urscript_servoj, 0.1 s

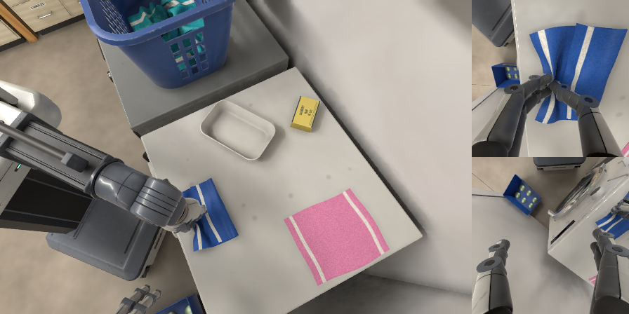R joints -6 104 196 0 -104 -84, 644 -107 1024, 0 0 -100, 0 100 0, 126, tips 0 -75 146, 12 74 147, -12 74 147. L joints -5 90 157 0 -90 -129, 623 115 868, -1 0 -100, 71 71 -1, 0, tips 0 7 146, 12 -5 147, -12 -5 147. Torso joints 606. Camera 801 94 1508, -18 32 -93, 94 33 -7
servoj([-0.1058, 1.8212, 0.196, -0.0003, -1.8223, -1.4655]) # right
rq_move(0) # right
set_thumb([0.000, -0.075, 0.146]) # right
set_index([0.012, 0.074, 0.147]) # right
set_middle([-0.012, 0.074, 0.147]) # right
servoj([-0.0950, 1.5650, 0.157, 0.0007, -1.5724, -2.2585]) # left
rq_move(255) # left
set_thumb([0.000, 0.007, 0.146]) # left
set_index([0.012, -0.005, 0.147]) # left
set_middle([-0.012, -0.005, 0.147]) # left
set_torso([0.606])

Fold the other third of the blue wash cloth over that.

servoj([-0.0947, 1.5613, 0.157, 0.0008, -1.5688, -2.2585]) # left
set_thumb([0.000, -0.002, 0.142]) # left
set_index([0.012, 0.002, 0.144]) # left
set_middle([-0.012, 0.002, 0.144]) # left
